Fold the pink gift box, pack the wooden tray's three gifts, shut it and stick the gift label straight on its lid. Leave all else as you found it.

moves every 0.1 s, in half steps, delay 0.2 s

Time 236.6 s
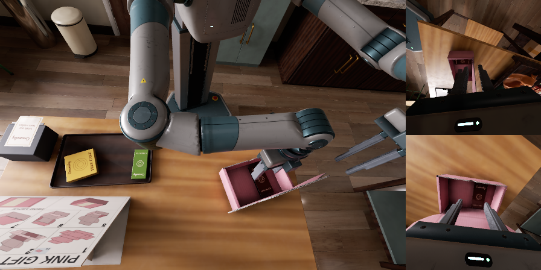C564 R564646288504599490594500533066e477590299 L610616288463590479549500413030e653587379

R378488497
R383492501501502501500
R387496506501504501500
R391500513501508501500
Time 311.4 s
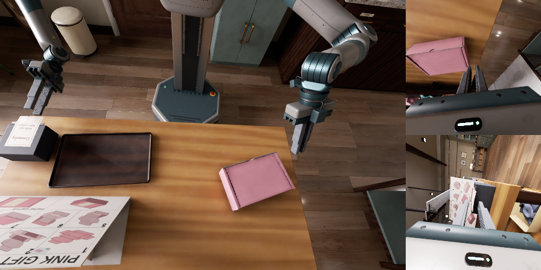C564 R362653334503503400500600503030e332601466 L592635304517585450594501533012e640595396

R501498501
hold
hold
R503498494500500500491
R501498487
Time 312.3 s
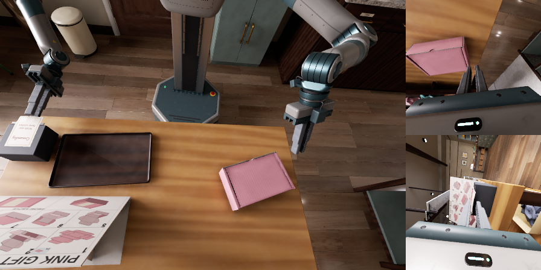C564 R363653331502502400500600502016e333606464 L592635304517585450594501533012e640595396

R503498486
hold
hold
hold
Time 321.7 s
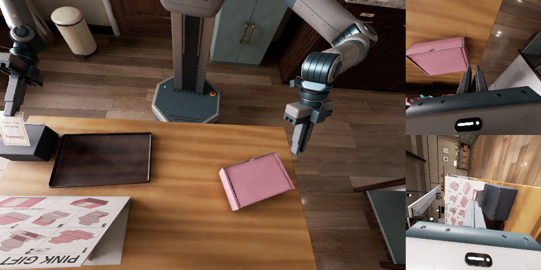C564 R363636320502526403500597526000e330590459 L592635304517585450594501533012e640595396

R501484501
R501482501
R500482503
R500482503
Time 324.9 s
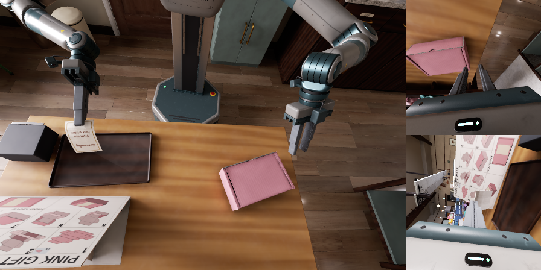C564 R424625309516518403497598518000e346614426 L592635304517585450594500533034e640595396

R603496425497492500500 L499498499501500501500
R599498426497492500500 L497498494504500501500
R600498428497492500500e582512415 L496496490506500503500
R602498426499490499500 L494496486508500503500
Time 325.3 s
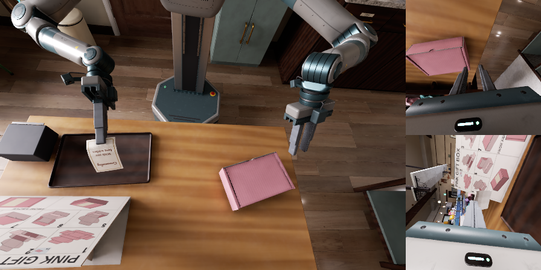C564 R443625296521517404497598517000e359620409 L592635304517585451594501533034e640595396

R605496429499490499500 L494496480510500504500
R605494432499490499500 L493496476513500504500
R606494439497492500500 L494494475514500506500
R607496446497492500500 L492494475514500506500
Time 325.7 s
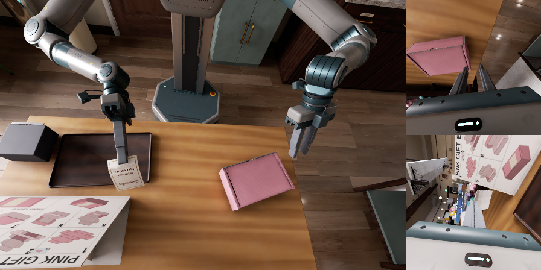C564 R460625283526516405496599516000e373622395 L591635302516588455594501534034e638595393

R606498456497492500500 L492494475514500506500
R605496466497492500500 L492494475513500504500
R606498476499492499500 L493494473514498503500
R610498486e592500462 L493494473514498503500
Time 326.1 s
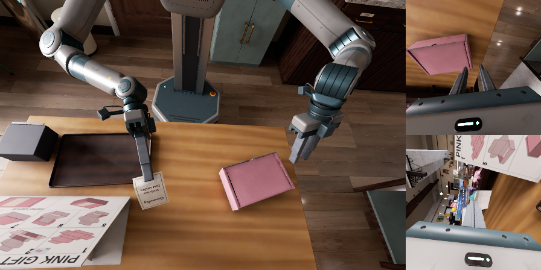C564 R479624272531515406496599514000e389623385 L590635297512592462594501534034e633594387

R613498497 L493494473516500504500
R617496507 L493492473514500506500
R620498518 L492492475514500506500
R619498525 L492494475513500504500
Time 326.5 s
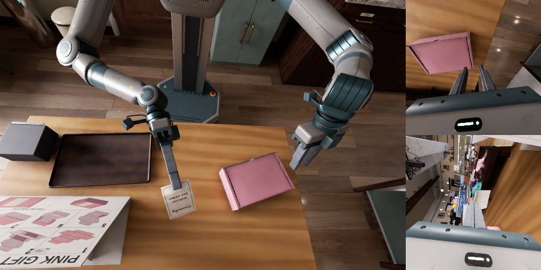C564 R498625269534514407496599513000e404624378 L590635292511595471594500534034e627592381

R616498531 L492494477513500504500
R613498534 L492494480510500504500
R613500537e602504494 L493494484508500503500
R617500538 L494494492
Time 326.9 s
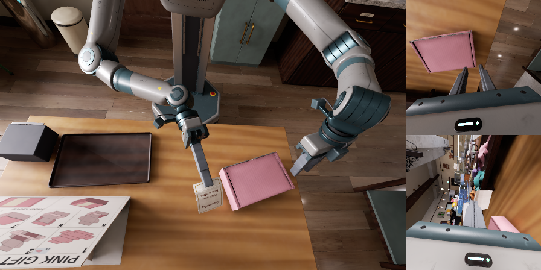C564 R518625272534514407496599513000e421626375 L589634287507598479594500534034e621591375

R615500535 L496496496
R612500533
R598502527 L499496501500500500500
R583504524
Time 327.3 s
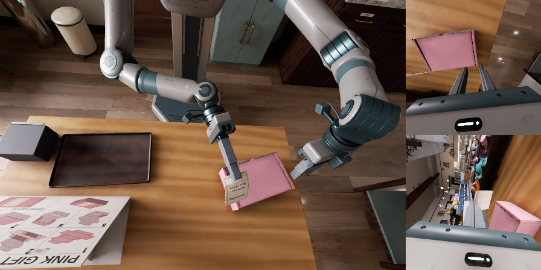C564 R538625278534514407496599513000e438627375 L588634285506598483594500534034e617589372

R569506521
R559506520
R545504517
R531502514
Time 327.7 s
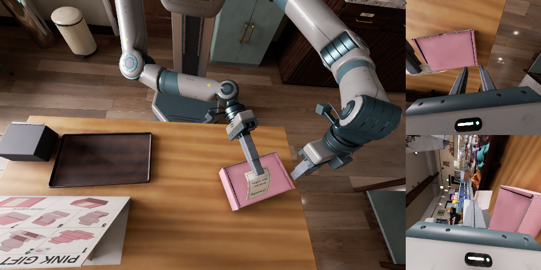C564 R554626281534514407496599513000e453627377 L588634285506598483594501534034e617589371

R517500508
hold
hold
hold
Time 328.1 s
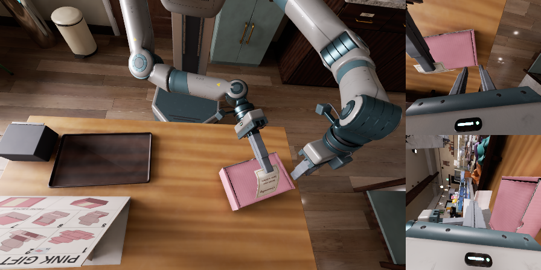C564 R561627283534514407496599513000e459627378 L588633285506598483594501534034e617589371

hold
hold
R497498503e500494494 L497496503
R494498503 L494496503
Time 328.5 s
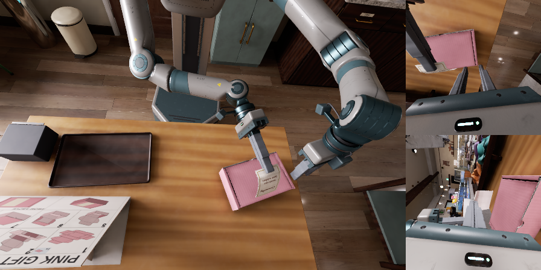C564 R561627283534514407496599513000e460627378 L588633284506598483594501534034e617589371

hold
L494496503
hold
hold
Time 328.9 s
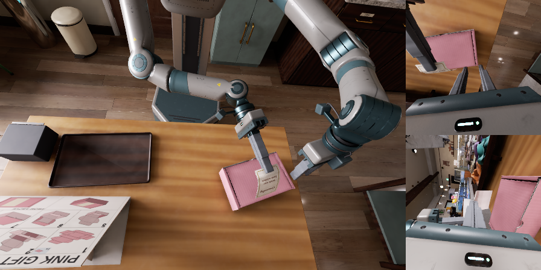C564 R561627283534514407496599513000e459627378 L588633285506598483594501534034e617589371

R496502501
R492510500500502500500
R490516499
R492520500
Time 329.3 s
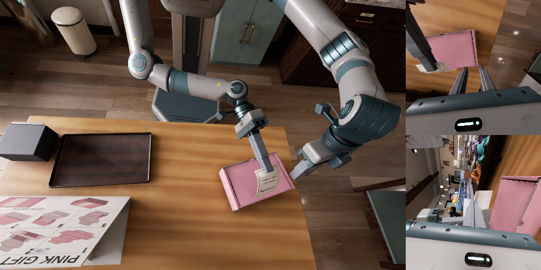C564 R560627283534514407496599513000e459627378 L587633285506598483594501534034e616589371

R493518501
R496518501
R497514503
R499512504
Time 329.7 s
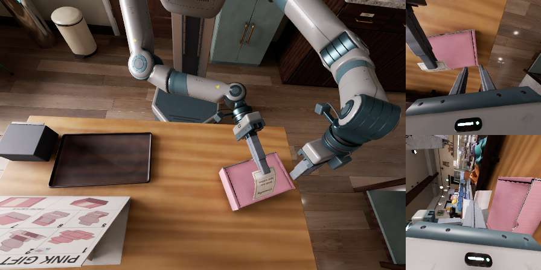C564 R559631283533514407496599514000e459628379 L587633285506598483594501534034e616589371

R497508508
R494508511
R493508516501500501500
R492510520
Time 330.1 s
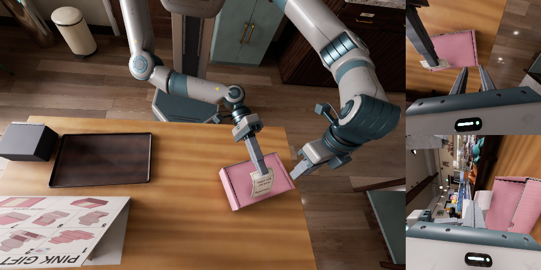C564 R559634283533514407496599514000e459630380 L587633285506598483594501534034e616589371

R493512521
R490516521
R493516521503500500500
R492516520
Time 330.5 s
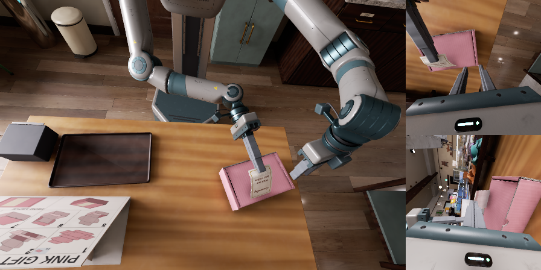C564 R558636286533515407495599514000e457632381 L587633285506598483594501534034e616589371

R493518518503500500500
R493518516501500501500
R494512511501500501500
hold
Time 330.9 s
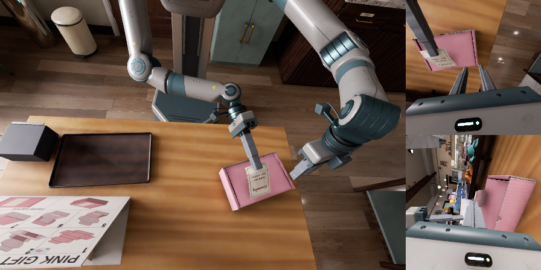C564 R557639289533517407495599516000e456634382 L587633285506598483594501534034e616589371

hold
hold
R497504506 L492498500
R496510510503500500500 L486498497
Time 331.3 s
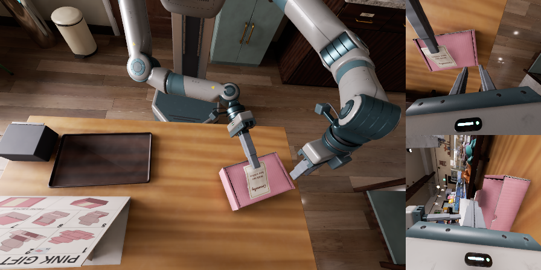C564 R557641290533517407494598516000e455635383 L587633285506598483594501534034e616589371

R494516514 L477500492503500500500
R493516513503500500500 L470500487
R494518511 L465504484504500501500
R496518510501500501500 L460506483504500501500
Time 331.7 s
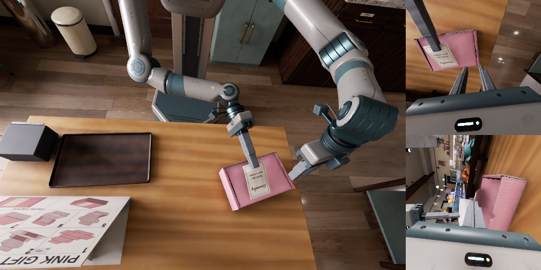C564 R556643291533518407494598517000e455636383 L586634284505599484594500534034e615589370

R497518508 L459510482504500501500
R497516508501500501500 L456512482504502501500
R497514506 L458514483504502501500
R497512506 L460514486
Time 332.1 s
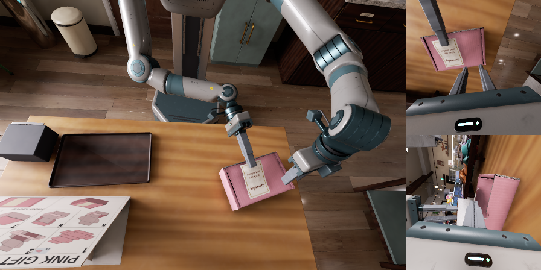C564 R556646293533520408493598518000e454638384 L580635280504599487594500534034e608589366

R497512506503500500500e501498499 L462516487504500501500
R497510506 L463518489504500501500
L462520490504500501500
L463524492504500501500
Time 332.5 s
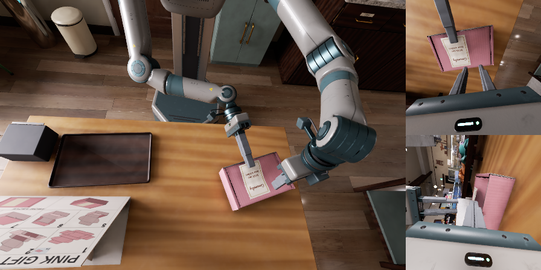C564 R556649293533520408493598519000e454639385 L573638277504599489594500533034e601589362

L465528493
R499498501 L467530496504500501500
L469530497
L473530499504500501500
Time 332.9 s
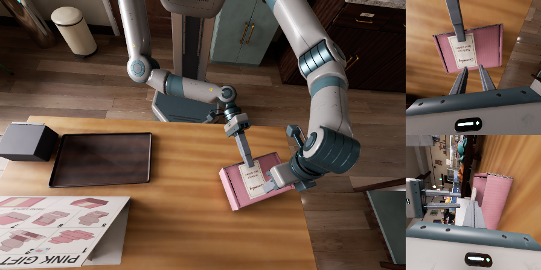C564 R556650293533521408493598520000e454639385 L567642275502600492594500533034e595590359

L479524499e473502490
L484518499
L490508501
hold
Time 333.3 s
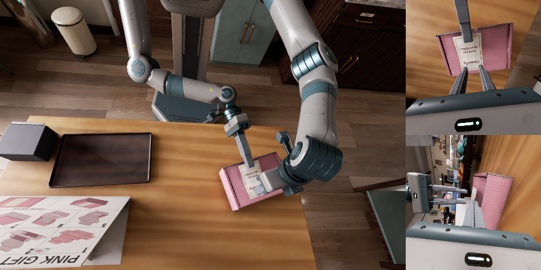C564 R556650293533521408493598520000e454639385 L562648274502600495594500533034e590592358

hold
hold
hold
L497502503
